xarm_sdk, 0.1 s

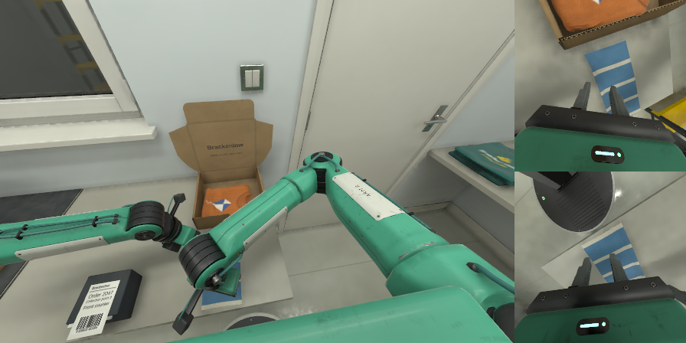R 272 66 93, 0 -2 -100, 36 93 -2, 36. L 415 146 89, 12 -33 -94, -49 -84 24, 36. Base. Camera 137 -10 646, 72 -11 -68, -15 -99 0
right.set_servo_cartesian([272.3, 65.8, 93.2, -178.6, 0.4, 158.9])
right.set_gripper_position(281)
left.set_servo_cartesian([415.4, 145.7, 88.8, 165.9, -15.2, -26.7])
left.set_gripper_position(281)
base.move(0.0, 0.0, 0.0)

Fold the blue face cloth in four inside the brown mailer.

right.set_servo_cartesian([277.9, 53.6, 92.6, -181.6, -1.2, 152.7])
left.set_servo_cartesian([408.8, 144.5, 87.1, 167.3, -16.1, -33.6])
